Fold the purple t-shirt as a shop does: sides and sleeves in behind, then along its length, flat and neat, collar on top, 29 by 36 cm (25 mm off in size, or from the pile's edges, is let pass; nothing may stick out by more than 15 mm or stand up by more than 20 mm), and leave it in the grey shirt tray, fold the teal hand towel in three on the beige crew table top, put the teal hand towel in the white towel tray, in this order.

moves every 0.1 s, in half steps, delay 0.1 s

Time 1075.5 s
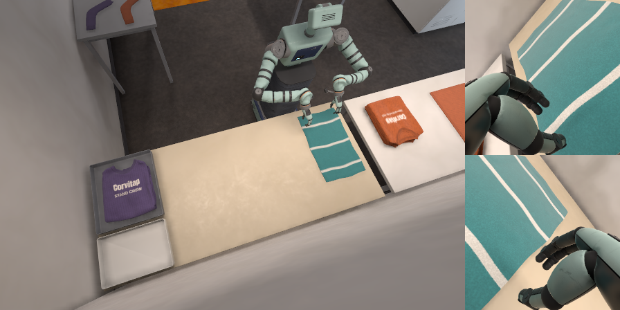C570 R639837436501600498539498408039t513514605i518565606m503565606e556804466 L693836459500600498467502594039t512486605i518435605m503434606e746810521

R506512529500502500500 L520514517499506498500
R505514527 L517516517500506500500
R506516526500502500500 L517516517500506500500
R506518526 L516516515
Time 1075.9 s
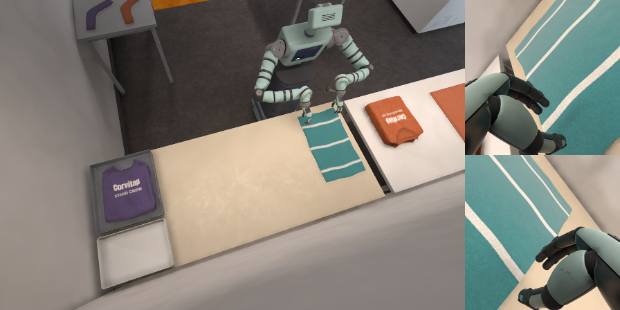C570 R641840441501600498538498408039t513514605i518565606m503565606e557807467 L696840462501600497471503596039t512486605i518435605m503434606e750812527

R505520525 L517518514500504500500
R504520523499502498500 L513522512500506500500
R504520520 L510522512499506498500
R503522519500502500500 L508522512499506498500
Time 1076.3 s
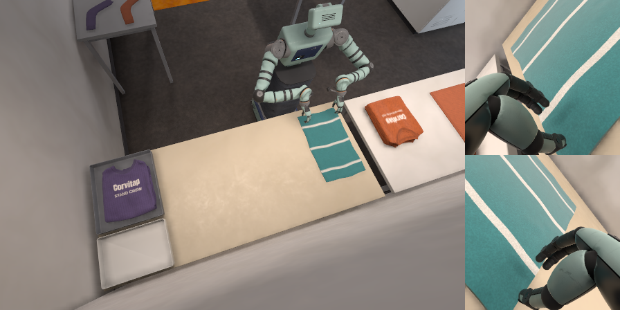C570 R642846446501600497537497407039t513514605i518565606m503565606e558811468 L700846465501600497476503597039t512486605i518435605m503434606e753814533

R502520514498502501500 L505520512
R501512510 L502510506498502501500
L500502503
hold
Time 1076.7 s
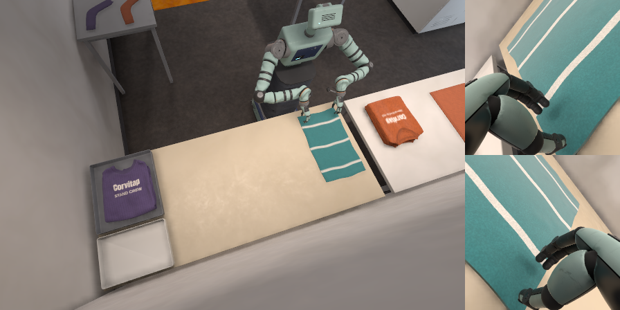C570 R642848448501600497536497407039t513514605i518565606m503565606e558813469 L700848466500600496477504597039t512486605i518435605m503434606e754816536

hold
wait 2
R497498500 L500498500
hold
hold
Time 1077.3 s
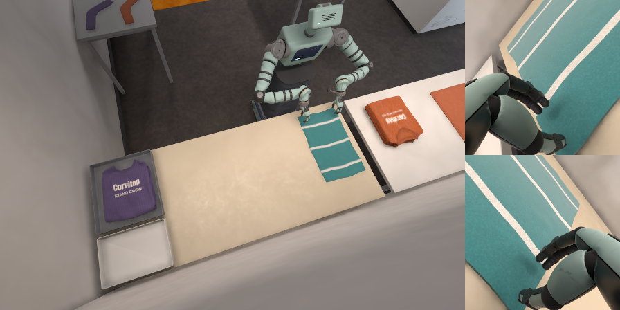C570 R642849448501600497536497407039t513514605i518565606m503565606e558813469 L700849466500600496477504597039t512486605i518435605m503434606e753816536

hold
R500504500t500499500i500501500m500501500 L500504500t500501500i500499500
R502514496t500498500m500502500 L502514496t500502500i500498500m500499500
R502516496i500501500 L502516496
R502514496t500498500i500502500m500502500 L500514497t501502500m500498500
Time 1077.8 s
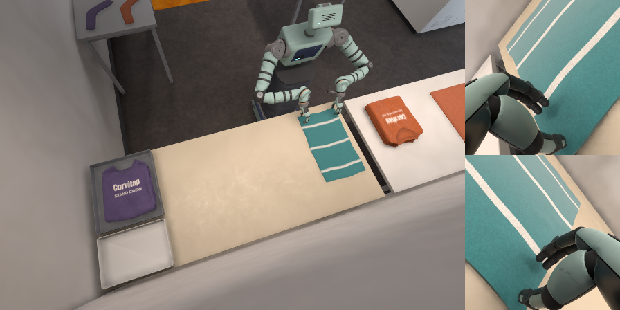C570 R642851447501600497536497407041t513512605i518566605m503566606e558814469 L701851465501600496477504597041t512487605i518433605m503434606e753817536

R500512497 L500514497i500499500
R500512497t500498500i500502500m500502500 L502512499t500502500i500498500m500498500
R500508497 L502506499t500502500
R500504500 L500502500i500499500
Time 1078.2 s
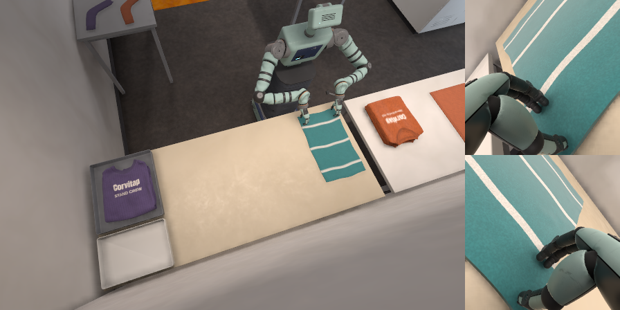C570 R642854446501600497536497407045t512510605i518568605m503568605e558816470 L701854464500600496477504597045t513489605i518432605m503432606e753819537

R500502500 L500502500
Rm501501500 Lm501499500
L500502500
Rt500502500i500498500m500499500 Lt499499500i500502500m500502500
Rt501508499i500495499m500497499 L500502500t500492499i500505499m500503499
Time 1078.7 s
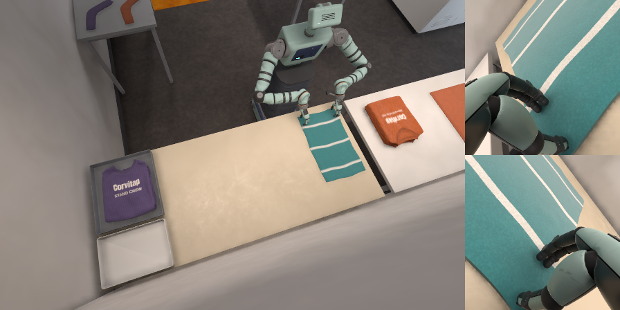C570 R642854445501600497536497407045t512510605i518568605m504568605e559816470 L701854464500600497477503597045t513490604i518432605m504432605e752819537

Rt501517498i500490499m500495499 Lt501483498i500511499m500506499
Rt502523496i500487498m500493499 L500502500t501477496i499514498m500508499
Ri500488498m500492499 Lt501480496i499512498m500508499
Rt500508499i500493499 Lt501491498m500506499
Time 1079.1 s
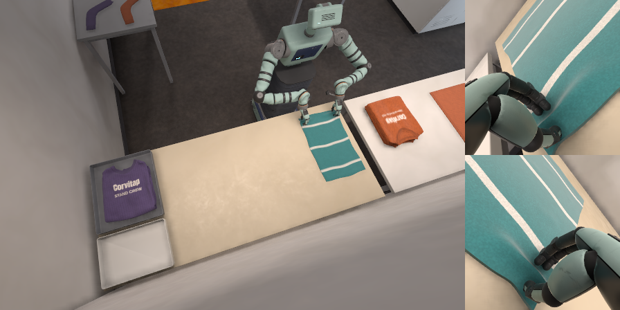C570 R642855445501600497536497407015t514530602i518555604m504560604e559816470 L701855463500600496477504597015t514470601i517445604m504440604e752819537

R500498503t499499501i500498500m500496500 Lt500500501i500503500m500504500
Rt499496502i500501501m500497501 Lt499504502i500500501
Rt499495502m500498501 Lt499505502i500499501m500501501
Rt499494502i500503501m500500501 Lt499506502i500497501m500499501
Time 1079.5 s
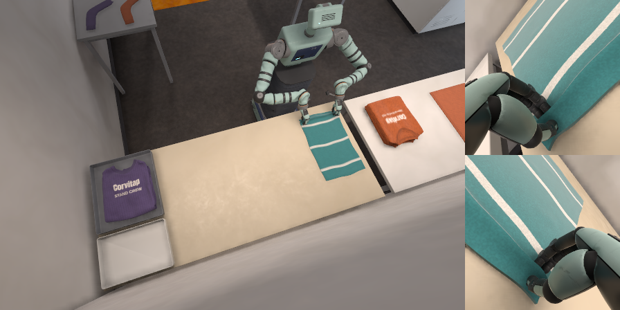C570 R642855445501600497536496407014t513529603i518554604m504557604e559816470 L701855464501600496477504597013t513470602i517446604m504443604e752819537

R500500500t499491502i500506501m500503501 Lt499510502i501494501m500497501
Rt500489501i500507501m500505501 L500500500t499512502i501492501m500495501
Rt500489501i500507501 Lt500511502
Rt500490501m500505501 Lt500510501i500495500m500496500
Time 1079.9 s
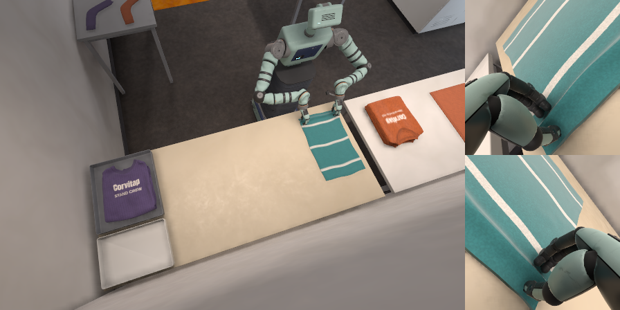C570 R642854445501600497536496407026t513521604i518560605m504560605e559816470 L701854463500600496477504597025t513478604i518440605m504440605e752819537

Rt500492500i500504500 Lt500510500i500496500m500497500
Rt500493500 Lt500509500
Rt500499500i500499500m500499500 Lt500503500i500501500m500502500
Rt501509499i500494499m500497499 Lt500494500i500503500m500502500
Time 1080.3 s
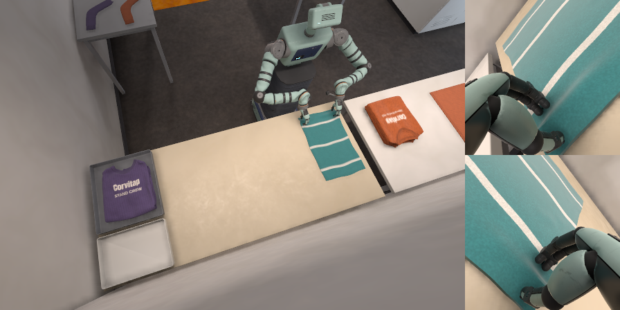C570 R643854445501600497536497407033t513516604i518563605m504562605e559816470 L701854463500600496477504597033t513483604i518437605m504438605e752819537

Rt502522495i499486497m500493498 Lt501481496i500511498m500506498
Rt503532489i499480494m500490497 Lt503470490i499518495m500509497
Rt503529488i499482494m500490497 Lt504469486i499520493m500511496
Rt502516493i500489496m500492498 Lt503480491m500509498
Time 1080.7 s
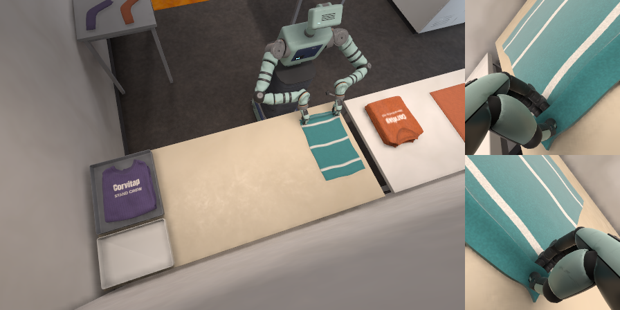C570 R643855445501600497536497407003t514536600i517550603m504553603e559816470 L701855463500600496477504597003t514463599i517449602m504445603e752819537

Rt501510497i500492498m500495500 Lt501488495i500509497m500506499
Rt501508497 Lt502487495i500511497
Rt500505499i500494499m500499501 Lt501489496i500510497m500505499
R500498500t500506498i500492498m500498500 Lt502484492i500514495m500508498
Rt500505499i500493499 Lt502485493i500513495
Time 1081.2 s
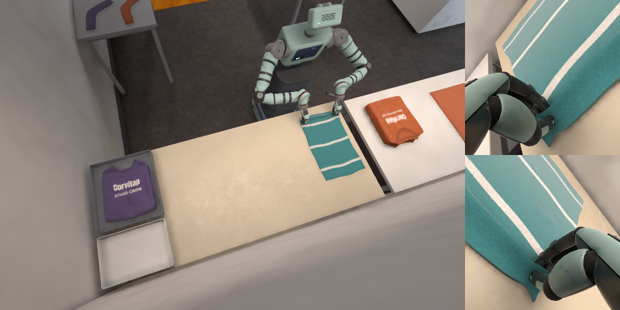C570 R643855445501600497536497407002t514536602i517550604m504550604e559816470 L701855463501600496477504597002t514463601i518449604m503448604e752819537

Rt501513495i500488496m500495499 Lt502480489i499517493m500509497
Rt502517492i500485494m500494498 L500500500t503478488i499518492m500510496
Rt503523487i499481491m500491496 Li499519492
Rt503525486i498480491m500491496 Lt503477487m501510496
hold
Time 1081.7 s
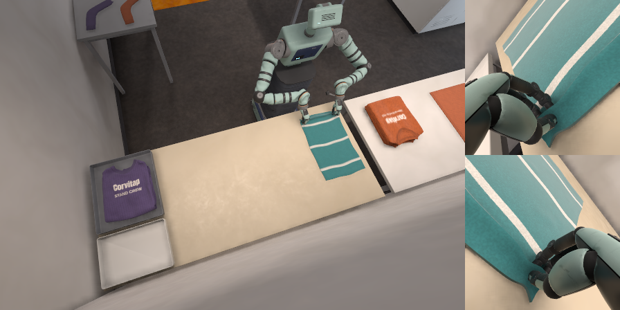C570 R642855445501600497536496407000t515536602i520549604m503547603e559816470 L701855463501600496477504597001t518464601i525451604m503449604e752819537

Rt502525485 Li492517493m501510496
Rt502526485i496479490m501492497 Lt499475486
L498500501i492517492m500511496
Rm501492496 Li492518492
Rt502527484i497478489m501491496 Lt500474485i492519491m501511495
hold
Lm501511495
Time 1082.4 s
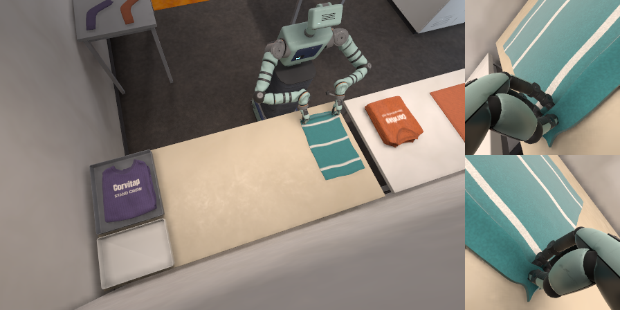C570 R643855445501600497536496407000t515537602i518549605m504546604e559816470 L701855463500600496477504597001t517464602i522450605m503451604e752819537

Li494520490
hold
Lt501473485i495521490
R500498500 L500500500
R500490497 L502492499502500499500
R500482494503500500500 L503482495t502473484i497522489
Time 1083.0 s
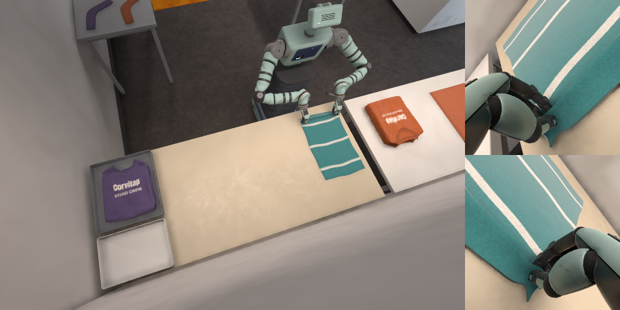C570 R643854445501600497536497407000t514537602i518549605m504546604e559815470 L701854463501600496477504597000t515463602i519450605m503451605e752819536

R502478493 L501476492503500500500i497523489m501511495
R502476493 L500474494
R502474493 L500474494
R500474494501500502500 L502476493501500502500
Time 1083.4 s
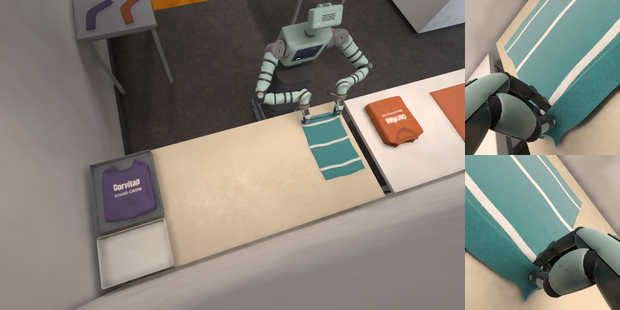C570 R643850443501600498536498407000t514537602i518549605m504545604e560813468 L702850461501600498477502597000t515463602i519450605m502452604e753816534

R500476494 L502476493i498523489
R502476493503500500500 L502476493m502510495
R502476493 L502476493502500499500t503472483
R502478493 L500478494503500500500
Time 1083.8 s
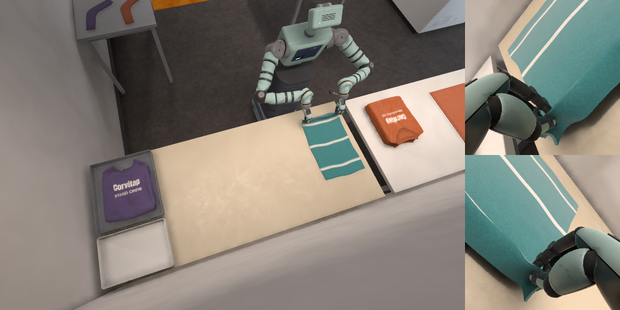C570 R644845441500600500536500407000t514537602i518549605m504545604e561810467 L702845459500600499477501597000t515463602i517450605m502453604e753813532

R500484497 L500484497
hold
hold
hold
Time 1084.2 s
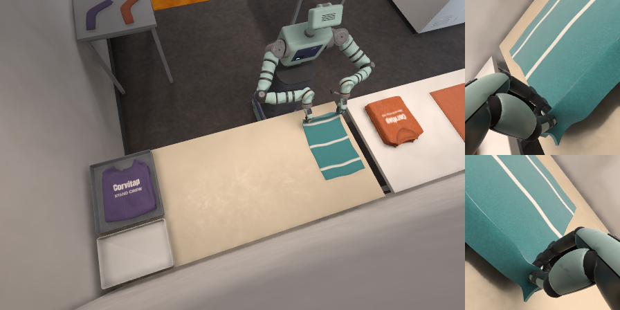C570 R644843440500600500536500407000t514537602i518549605m504545604e561809466 L703843459500600500477500597000t515463602i517450605m503453604e753812531

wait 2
R502490496501500502500 L500490497502500499500
R504484489504500502500 L502484490503500500500
R504482486504500502500 L504482486504500502500
R502482487504500502500 L502482487504500502500
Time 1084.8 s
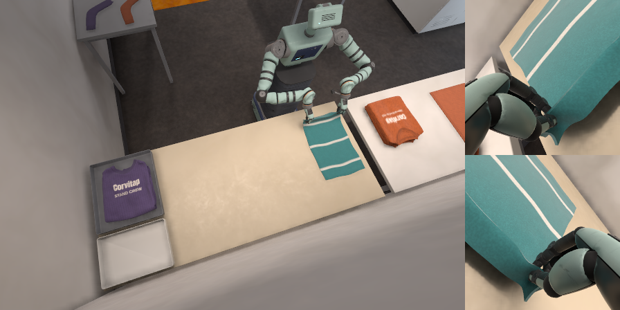C570 R645841439499600502536502407000t514537602i518549605m504545604e562807465 L703841457499600502477498597000t515463602i517450605m503453604e752810529

R502480487504500502500 L502480487504500502500
R504480489504500502500 L502480487506500500500
R504482489504500502500 L502480487
R504482489503500500500 L501482489503500500500
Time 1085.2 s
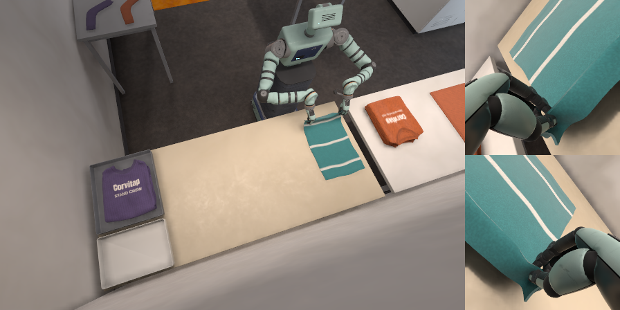C570 R645837435497600506536506407000t514537602i518549605m504545604e564804463 L704837453499600506477494597000t515463602i517450605m503453604e751807526

R500488494 L502488493
hold
R498496501500500500500
R500496503
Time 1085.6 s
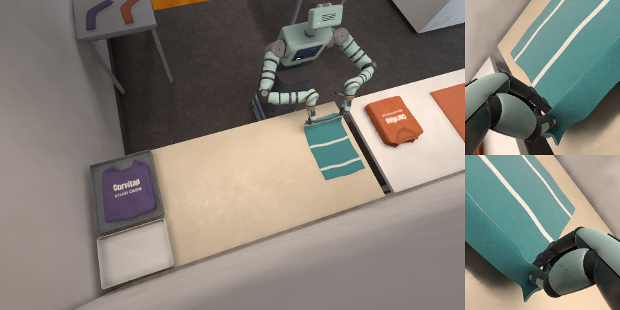C570 R646836434498600506536507407000t514537602i518549605m504545604e565803463 L704836452498600506477493597000t515463602i517450605m503453604e751806525

hold
hold
B501500500
B508500500
B520500500
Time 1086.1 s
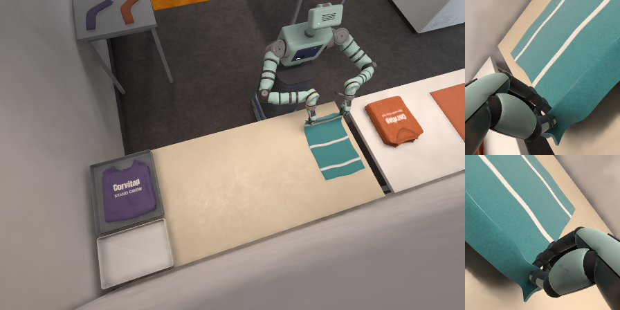C570 R646835434498600506536506407000t514537602i518549605m504545604e565803462 L705835452499600506477494597000t515463602i517450605m503453604e751806523

B532500500
B542499500
B549499500
B551499500
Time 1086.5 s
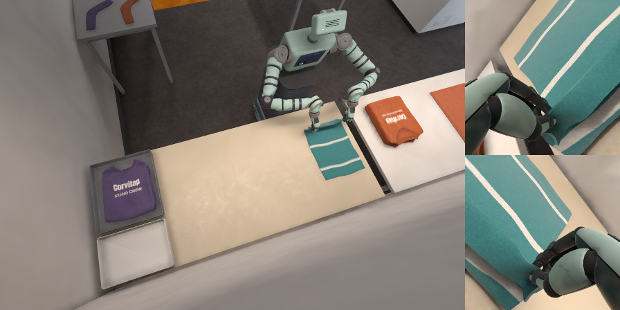C570 R651836415498600507536507407000t514537602i518549605m504545604e571803445 L710836434498600507477493597000t516463602i517450605m503454604e756806506

B547500500
B539500500
B528499500
B515500500
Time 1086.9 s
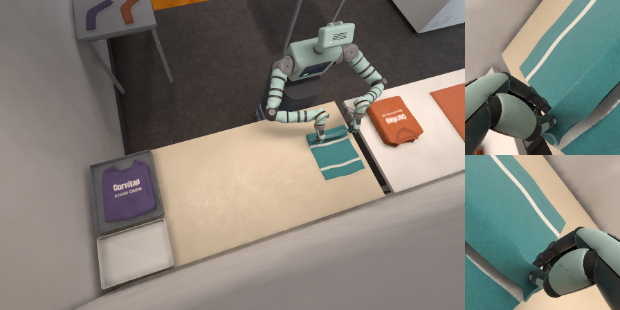C570 R656836398497600507536507407000t514537602i518549605m504545604e575803428 L715836417498600507477493597000t516463602i517450605m503454604e761806490

hold
hold
hold
hold
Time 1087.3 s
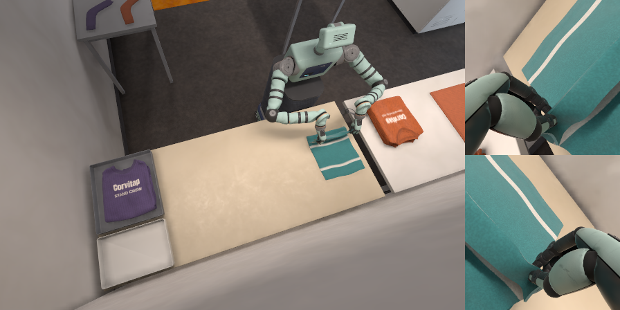C570 R656835399498600506536506407000t514537602i518549605m504545604e575803427 L715835417499600506477494597000t516463602i517450605m503454604e762806489

hold
hold
hold
hold
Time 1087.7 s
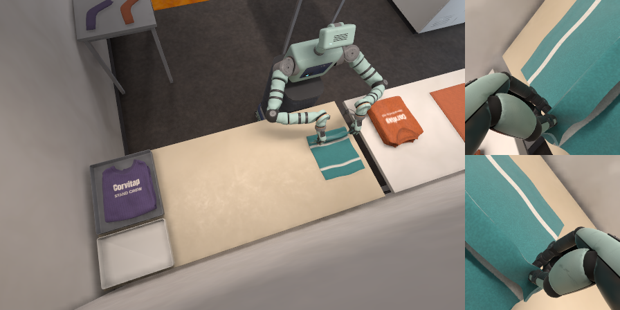C570 R656836398498600506536507407000t514537602i518549605m504545604e575803427 L715836416498600506477493597000t516463602i517450605m503454604e762806489

hold
hold
hold
hold
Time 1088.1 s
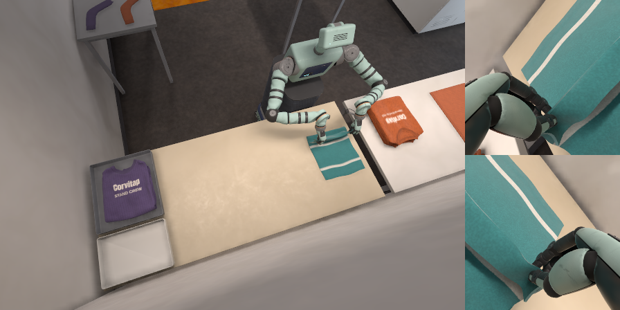C570 R656836398498600506536507407000t514537602i518549605m504545604e576803427 L715836416499600506477493597000t516463602i517450605m503454604e762806489

R499504496504500502500 L499504496504500502500
R499510490508500503500 L499510490510500502500
R500512487511500504500 L500512487511500501500
R500514487511500504500 L500512487510500502500
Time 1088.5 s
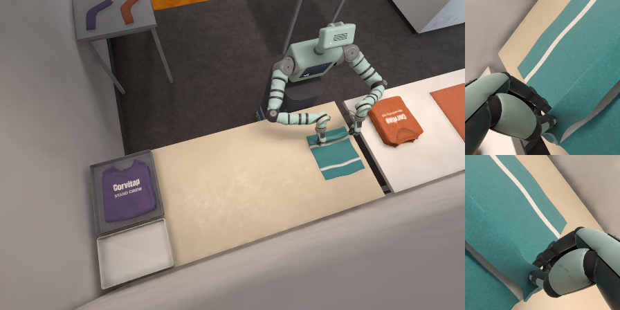C570 R656838396495599512536513408000t514537602i518549605m504545604e577803427 L715839414497599513477487597000t516463602i517450605m503454604e760806487

R501512489510500502500 L500512487510500502500
R501512492510500502500 L499512490511500504500
R499512493510500505500 L501512492511500504500
R499512493510500505500 L502512493510500502500
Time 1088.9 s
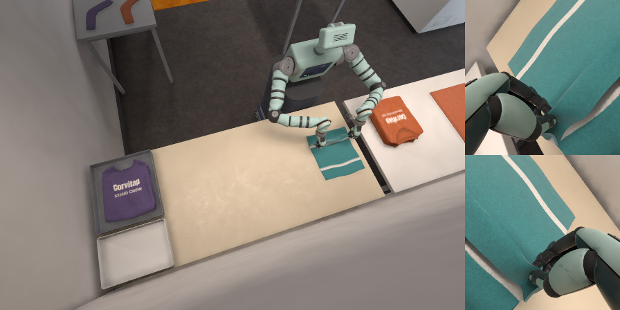C570 R656842394492598520535522409000t514537602i518549605m504545604e580804426 L715842412495598521478478595000t516463602i517450605m503454604e757807484

R501512492511500504500 L500512494510500502500m501509495
R500512494511500504500 L499512496510500502500
R499512496508500503500 L500510494510500502500
R500512497508500503500 L500510494511500501500
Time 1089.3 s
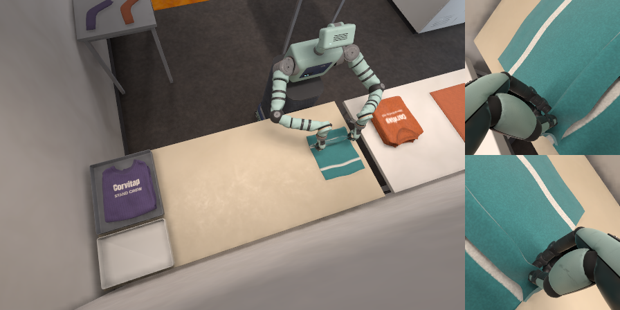C570 R657846392489595529534531411000t514536602i518549605m504545604e583804426 L715846410493595530479469593000t516463602i517450605m503454604e755807481

R502512496511500504500 L499512496510500502500
R502510496511500504500 L500510497510500502500
R500510497508500503500 L500510497510500502500
R500510500508500503500i498478489 L499510498510500502500
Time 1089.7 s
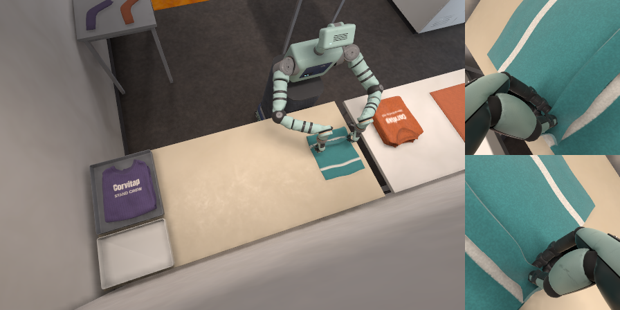C570 R657849391487592536533538414000t514536602i518549605m504545604e586804426 L716848409491592537479462590000t516463602i517450605m503454604e752807479

R498504501
R498498501501500502500t503528483 L500500503
hold
hold
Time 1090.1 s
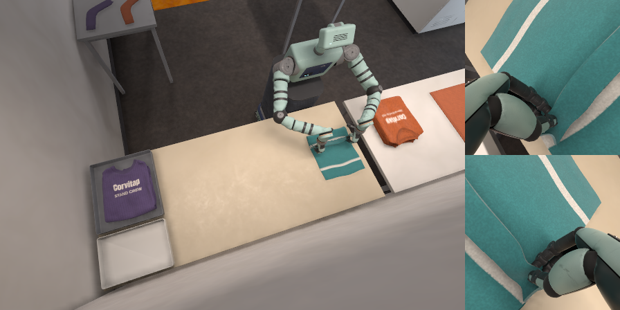C570 R657849391485591538533541415000t515536602i519548605m504545604e588804426 L716849409491592539479460589000t516463603i517450605m503454604e751807478

hold
R498500510 L498500510503500500500
R496504517503500500500 L496502517
R493504516 L494504518503500500500
R495502515504500502500 L495502515
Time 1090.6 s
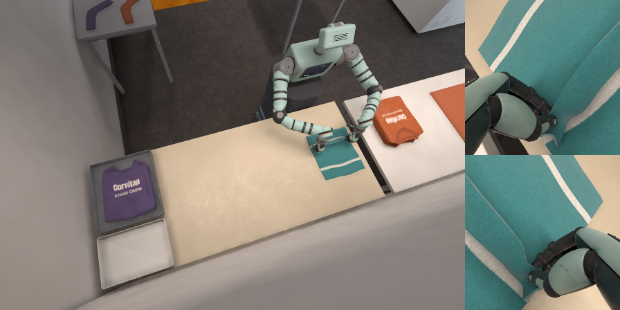C570 R656850393485591539533542415000t515536602i519548605m504545604e586805426 L715851412491591541479458588000t516463603i517450605m503454604e752807479

R495502512 L495500510503500500500
R497502508t503528484 L498500507m501509496
R497502505497500500500t501521490i498483493m500494498 L498498504498500501500t500479489i499518492m501506497
R497500503494500500500t499505498i498494498m500501500 L498496501494500500500t498496498i500508497m501500500
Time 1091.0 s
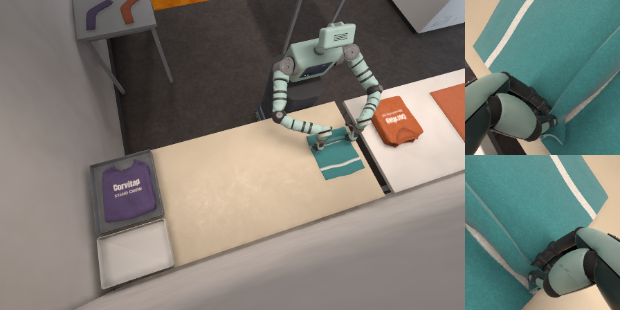C570 R656851395485591539533542415000t515536603i519548605m504545604e586805426 L714851413490590541480457588000t516463603i515450605m503454604e752808480

R497500500493500498500t498491501i499504500m500507501 L500496500492500497500t497510502i502498500m501493501
R499500498492500497500t498492502i499501500m500505501 L499496498490500498500i504499501m500495502
R500498497492500497500t498486502i499507500m500509501 L500498497490500498500t496515501i503493500m500490501
R500498494492500497500t499491501i500504500m500504500 L502496496492500499500t498507501i501497500m500497501
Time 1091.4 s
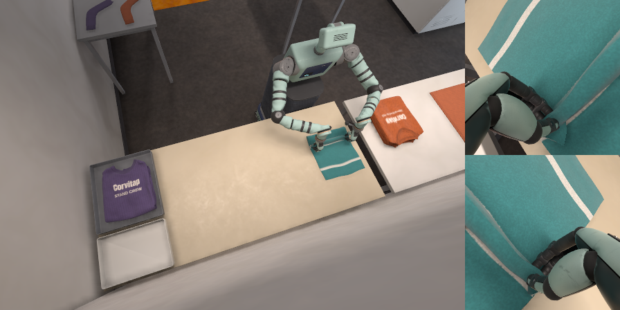C570 R656851394487593535533537413009t513529604i518551605m504551605e584806427 L714851412492593536479463591009t513471604i517449605m503449605e753809481

R500496494492500497500t499488500i500508500m500507500 L500496494492500499500t500508500i500493500m500493500
R502496493492500497500t500494500i500501500m500501500 L500496494492500497500t500501500i500498500m500498500
R502496493490500498500t500491499i500505500m500506500 L502496493492500497500t500506500i500493500m500493500
R502496493489500496500t500495499i500502500m500502500 L502496493490500498500t500501500i500498500m500498500
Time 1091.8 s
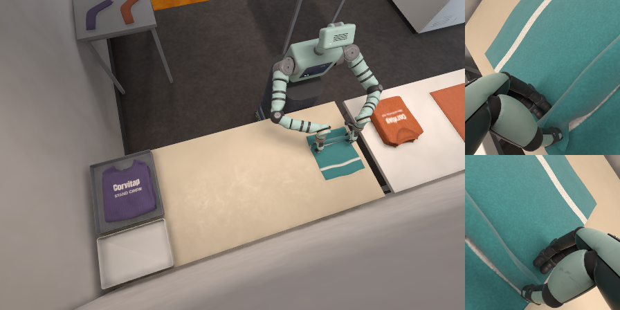C570 R656851392489595529534531411027t512517605i518557605m504557605e583807427 L715851410493595530478469593023t513479604i518443605m503443605e754810482

R502496493490500495500t500491499i500508500m500508500 L502496493490500498500t500506500i500494500m500494500
R502496493492500497500t501495499i500504500m500504500 L503496492490500498500t500502500i500499500m500499500
R502496490492500497500t501494500i500508500m500508500 L503496492492500499500t500507500i500494500m500494500
R502496490492500497500i500509500m500509500 L503494492492500499500t500510500i500490500m500490500
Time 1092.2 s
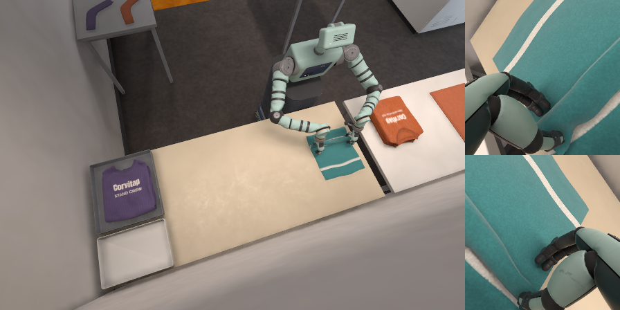C570 R657851390492597522535524409042t512509603i518563605m504564605e582808427 L716851408495597523478476595032t512483604i518438605m503438606e754811483

R502494490492500497500t500498501 L502494490490500498500
R502494490490500498500 L501494489490500498500
R504494489490500498500 L502494487492500497500
R504492486492500497500 L504492486492500497500
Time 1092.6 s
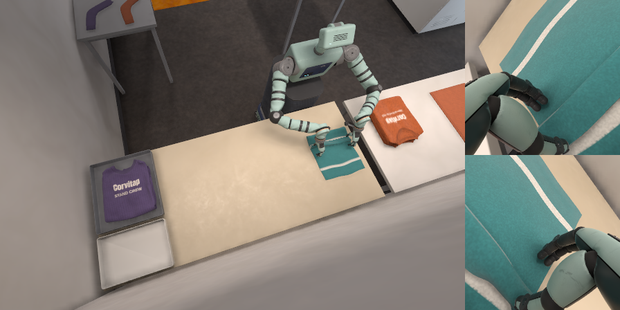C570 R658850387494599516535517408053t513506604i518572605m504572605e582808428 L717850405496599517478483596051t512492605i518428605m503428606e754811483

R504492486492500497500 L504490486490500498500
R505490488492500497500t500501500 L504490486490500498500
R505488488492500497500 L505488488492500499500
R505484488493500498500i500499500m500499500 L504484489494500500500i500501500m500501500
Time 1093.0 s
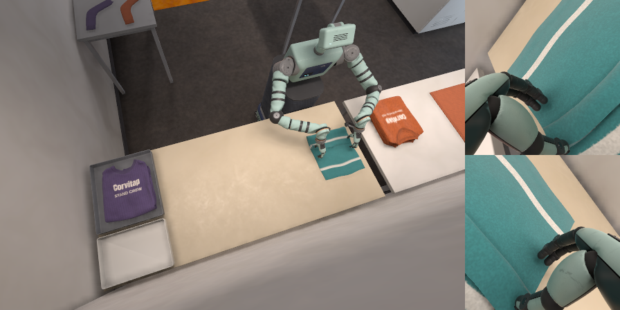C570 R660849383497600509536510407052t513507604i518572605m504572605e583808428 L718848401498600510478490597052t512493604i518428605m503428606e753811482

R504478489496500498500 L504478489494500500500
R504474489495500497500t500501500 L504474489493500498500t500499500
R503468492493500498500 L505470490
R503464492494500500500 L503464492496500498500
